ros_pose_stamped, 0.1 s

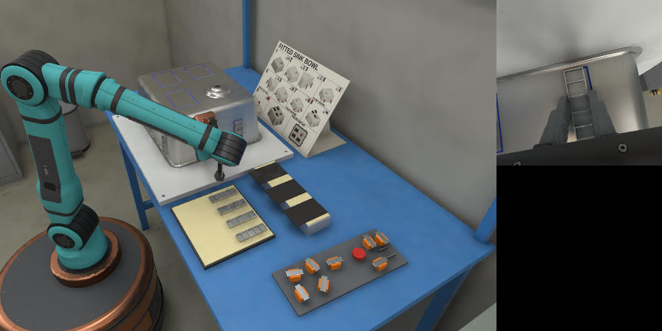R 467 -290 65, 21 82 -53, -97 25 0, 25. Base. Camera -126 -1105 794, 55 56 -63, 71 -70 0
pose: {position: {x: 0.4670, y: -0.2897, z: 0.0647}, orientation: {x: -0.535, y: 0.692, z: 0.297, w: 0.383}}
gripper: {position: 0.0249}
base: {forward: 0.0000, left: 0.0000, turn_left: 0.000}

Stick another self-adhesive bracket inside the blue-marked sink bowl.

pose: {position: {x: 0.4692, y: -0.2820, z: 0.0645}, orientation: {x: -0.535, y: 0.691, z: 0.298, w: 0.385}}
gripper: {position: 0.0014}
base: {forward: 0.0001, left: 0.0001, turn_left: 0.000}
